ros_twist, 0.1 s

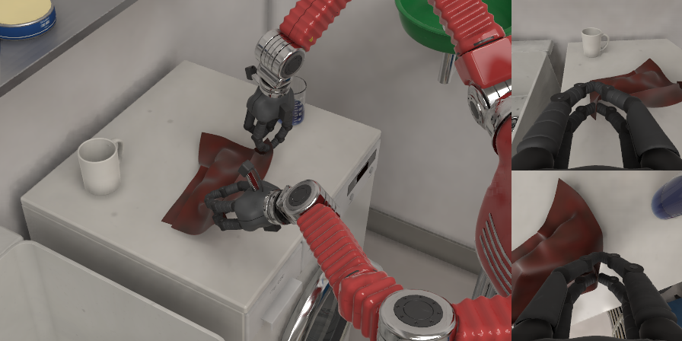R 413 -482 937, 6 -16 -98, -94 -35 0, 0, tips 19 -1 147, 18 7 149, -18 7 147, -18 -7 147. L 553 -286 967, 52 -69 -50, -80 -60 0, 0, tips 18 2 147, 18 -7 149, -18 -5 146, -18 4 146. Camera 745 720 1973, -19 -72 -67, -97 24 1

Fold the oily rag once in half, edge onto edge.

right_twist: {linear: {x: 0.048, y: -0.020, z: 0.056}, angular: {x: 0.00, y: 0.00, z: 0.00}}
right_gripper: {position: 0.000}
right_thumb: {thumb_x: 0.000, thumb_y: 0.000, thumb_z: 0.000}
right_index: {index_x: 0.000, index_y: 0.000, index_z: 0.000}
right_middle: {middle_x: 0.000, middle_y: 0.000, middle_z: 0.000}
right_ring: {ring_x: 0.000, ring_y: 0.000, ring_z: 0.000}
left_twist: {linear: {x: 0.041, y: -0.027, z: 0.066}, angular: {x: -0.07, y: -0.04, z: 0.00}}
left_gripper: {position: 0.000}
left_thumb: {thumb_x: 0.000, thumb_y: 0.000, thumb_z: 0.000}
left_index: {index_x: 0.000, index_y: 0.000, index_z: 0.000}
left_middle: {middle_x: 0.000, middle_y: 0.000, middle_z: 0.000}
left_ring: {ring_x: 0.000, ring_y: 0.000, ring_z: 0.000}
